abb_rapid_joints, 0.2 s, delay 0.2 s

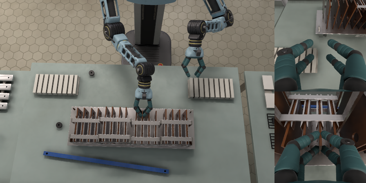R joints 51 -6 -36 64 -9 -65 129, 719 -30 114, 82 -3 -57, -1 -100 4, 0, tips 19 -7 130, 19 8 131, -19 7 131, -19 -8 131. L joints 24 40 -23 134 17 -88 131, 528 211 175, 82 0 -57, 1 -100 0, 28, tips 19 22 131, 19 -22 131, -19 -22 131, -19 22 131. Torso joints 682. Base. Camera 973 -41 1243, -31 -2 -95, -3 100 -1
T_ROB_R: MoveAbsJ [51.2,-5.7,-36.3,63.6,-9.1,-65.3,128.8], vmax, fine, tool0;
T_ROB_R: g_MoveTo 0.0;
T_ROB_R: Set_thumb [18.5,-7.2,130.0];
T_ROB_R: Set_index [18.6,7.8,131.1];
T_ROB_R: Set_middle [-18.6,7.2,130.6];
T_ROB_R: Set_ring [-18.6,-8.0,130.7];
T_ROB_L: MoveAbsJ [24.0,39.6,-22.8,134.1,17.4,-88.2,131.5], vmax, fine, tool0;
T_ROB_L: g_MoveTo 28.1;
T_ROB_L: Set_thumb [18.8,22.4,130.8];
T_ROB_L: Set_index [18.6,-21.9,131.0];
T_ROB_L: Set_middle [-18.6,-21.7,130.9];
T_ROB_L: Set_ring [-18.6,21.7,130.7];
Set_torso [682.0];
Set_base [0.0,0.0,0.0];

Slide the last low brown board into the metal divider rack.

T_ROB_R: MoveAbsJ [51.5,-5.9,-36.2,62.4,-8.9,-64.8,128.8], vmax, fine, tool0;
T_ROB_R: g_MoveTo 20.1;
T_ROB_R: Set_thumb [18.4,-18.9,130.5];
T_ROB_R: Set_index [18.6,19.9,131.3];
T_ROB_R: Set_middle [-18.6,19.6,131.0];
T_ROB_R: Set_ring [-18.6,-19.0,131.0];
T_ROB_L: MoveAbsJ [24.1,39.6,-22.8,134.1,17.5,-88.2,131.4], vmax, fine, tool0;
T_ROB_L: g_MoveTo 37.4;
T_ROB_L: Set_thumb [18.9,26.9,130.7];
T_ROB_L: Set_index [18.6,-26.7,130.9];
T_ROB_L: Set_middle [-18.6,-26.5,130.8];
T_ROB_L: Set_ring [-18.6,26.4,130.6];
Set_base [0.0,0.1,0.0];
